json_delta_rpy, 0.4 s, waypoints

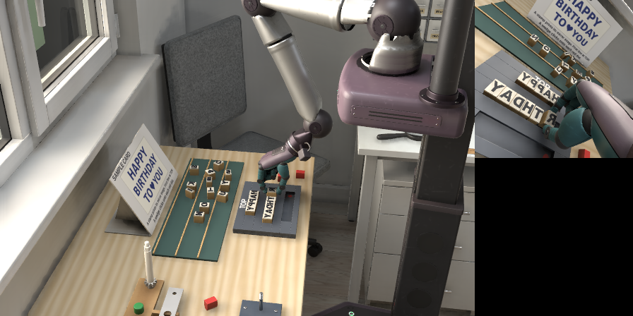R 329 -35 37, 0 0 -100, 99 14 0, 11, tips 15 28 124, 15 64 125, 7 45 63, -10 42 56, -22 41 51. Base. Camera 11 1352 986, 25 -82 -51, -96 -29 0

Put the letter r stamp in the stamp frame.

{"arm": {"position": {"x": 0.8, "y": 0.0, "z": -4.7}, "grip": 0.00, "thumb": {"thumb_x": 1.7, "thumb_y": 14.8, "thumb_z": -4.4}, "index": {"index_x": 2.8, "index_y": -13.8, "index_z": -4.3}, "middle": {"middle_x": 0.0, "middle_y": 0.0, "middle_z": -0.1}, "ring": {"ring_x": -0.1, "ring_y": 0.2, "ring_z": -0.4}, "little": {"little_x": 0.4, "little_y": 0.0, "little_z": 0.1}}, "base": {"forward": -0.1, "left": 0.2, "turn_left": 0.0}}
